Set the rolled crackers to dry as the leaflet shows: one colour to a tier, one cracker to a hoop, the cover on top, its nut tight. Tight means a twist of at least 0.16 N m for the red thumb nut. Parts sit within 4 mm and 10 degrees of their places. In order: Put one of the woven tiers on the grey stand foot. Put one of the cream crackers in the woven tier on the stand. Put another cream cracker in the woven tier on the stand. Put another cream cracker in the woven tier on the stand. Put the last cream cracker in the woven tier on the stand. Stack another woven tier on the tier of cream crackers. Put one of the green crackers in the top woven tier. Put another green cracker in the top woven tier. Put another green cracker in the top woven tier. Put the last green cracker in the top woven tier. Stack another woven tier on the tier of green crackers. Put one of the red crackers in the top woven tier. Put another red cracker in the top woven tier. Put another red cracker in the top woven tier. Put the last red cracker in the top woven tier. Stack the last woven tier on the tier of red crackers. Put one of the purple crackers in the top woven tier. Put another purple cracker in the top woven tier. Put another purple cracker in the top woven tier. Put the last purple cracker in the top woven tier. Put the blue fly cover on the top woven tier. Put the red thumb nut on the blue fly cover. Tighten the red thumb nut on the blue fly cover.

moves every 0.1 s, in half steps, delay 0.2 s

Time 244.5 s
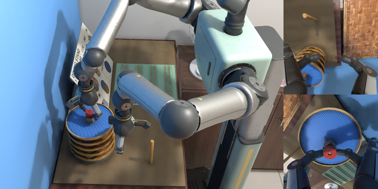C545 R452777499500600499427501568029t500474628i523597634m500521629r477596635e491670556 L489771459500600500480500402050t500535631i523397629m500467632r477397629e529672404

R502498504500616500500i500495503m500493497r500493504
R502498504500616500500t500505498i500495503m500492497r500493504
R504498502500618500500t500506498i500494503m500491496r500493504
R504498502500618500500i500494503m500490495r500494503
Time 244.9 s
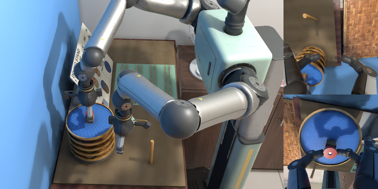C545 R452776499500600499490501599029t500474629i523590639m500521630r477587641e488675559 L490771459499600500480500402050t500535631i523397629m500467632r477397629e530672403

R502498502500616500500t500507497i500495503
R502498502500616500500i500495503r500497501e498512496
R502498502500614500500r500498501e502498492
R502498500500616500500i500498501e502498492
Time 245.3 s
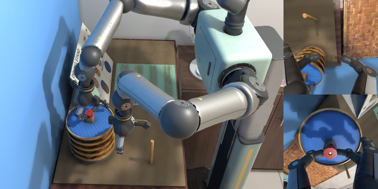C545 R453776498500600500570500572029t500475629i523583643m500521630r477580644e485682562 L489771459500600500481500402050t500535631i523397629m500467632r477397629e530672403

R502498500500616500500e500504494
R502498502500616500500e500504494
R502498502500616500500e500504494
R502498502500616500500e502500492
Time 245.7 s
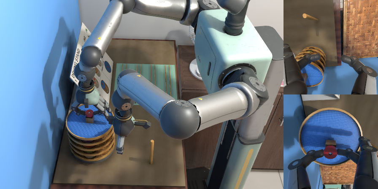C545 R453776498499600500600501493028t500475629i523580645m500521630r477578645e486682561 L490771459499600500481500402050t500535631i523397629m500467632r477397629e530672403

R502498502500616500500e502500492
R500498502500618500500e500504492
R500498502500616500500e502498492
R500498502500616500500e500504494
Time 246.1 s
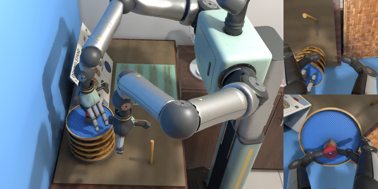C545 R453777498500600501559501420028t500475629i523580645m500521630r477578645e486681561 L490771459500600500480500402050t500535631i523397629m500467632r477397629e530672404

R500498502500616500500e500506494
R500498502500618500500e502498494
R500498502500616500500e500504494
R500498502500612500500e500504496
